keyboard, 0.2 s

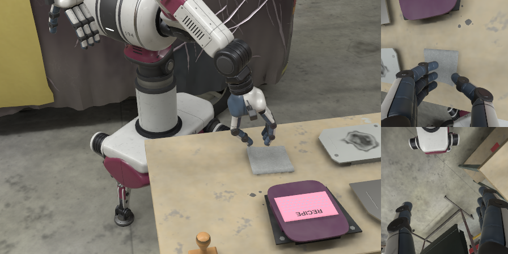R -336 506 1152, 0 100 0, 81 0 -58, 126, tips 0 -75 145, 23 74 147, 0 74 147, -23 74 147. L 160 713 944, 30 95 -9, -95 29 -5, 25, tips 0 22 145, 23 -21 147, 0 -21 147, -23 -21 147. Camera 800, -1 58 81, 100 2 0

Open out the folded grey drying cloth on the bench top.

L> a9 f7 w19 i1 e10 l2
